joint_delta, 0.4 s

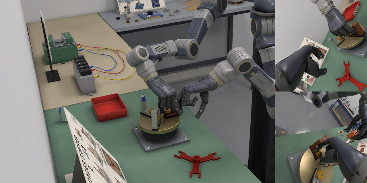R joints -35 66 11 33 28 -100 -90, 480 172 959, 0 0 -100, -58 82 0, 4, tips -1 33 125, 29 61 126, 7 43 70, -10 40 63, -21 40 57. L joints 74 36 -43 112 56 -86 -39, 471 361 1042, 33 13 -93, -83 51 -23, 42, tips 15 -18 125, 24 -76 125, 6 -75 125, -10 -40 66, -21 -39 59. Torso joints 622. Base. Camera 921 1373 1673, -24 -87 -44, -95 30 -8

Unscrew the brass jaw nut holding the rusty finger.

R500500500501500500499508t516496500i486503500m500500499r500500500l500500499 L500500500500500500500501t500500500i500500500m500499500r500500500l500499499 B500500500
